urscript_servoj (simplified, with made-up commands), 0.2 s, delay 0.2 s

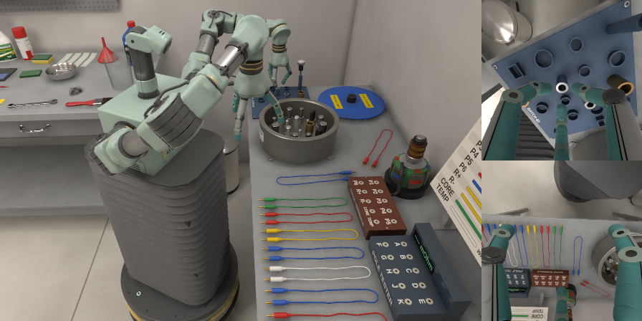R joints 126 12 -79 87 -105 137 122, 383 -8 1162, 0 0 -100, 0 100 0, 142, tips 0 -82 147, 71 41 147, -71 41 147. L joints 46 119 -58 95 -100 96 -15, 190 673 927, 0 0 -100, 83 56 0, 35, tips 0 26 146, 22 -13 146, -22 -13 146. Torso joints 254. Base. Camera 754 -776 1707, -37 69 -63, 89 45 -2
right: servoj([2.2069, 0.2179, -1.3864, 1.5218, -1.8396, 2.3941, 2.1329])
right: rq_move(0)
right: set_thumb([0.000, -0.082, 0.147])
right: set_index([0.071, 0.041, 0.147])
right: set_middle([-0.071, 0.041, 0.147])
left: servoj([0.7968, 2.0852, -1.0083, 1.6507, -1.7408, 1.6842, -0.2676])
left: rq_move(192)
left: set_thumb([0.000, 0.026, 0.146])
left: set_index([0.022, -0.013, 0.146])
left: set_middle([-0.022, -0.013, 0.146])
set_torso([0.254])
set_base([0.000, 0.000, 0.0000])

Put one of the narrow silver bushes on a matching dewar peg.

left: servoj([0.8036, 2.0802, -1.0237, 1.6558, -1.7422, 1.6696, -0.2570])
left: set_thumb([0.000, 0.025, 0.146])
left: set_middle([-0.022, -0.012, 0.146])
set_base([0.000, 0.000, -0.0005])
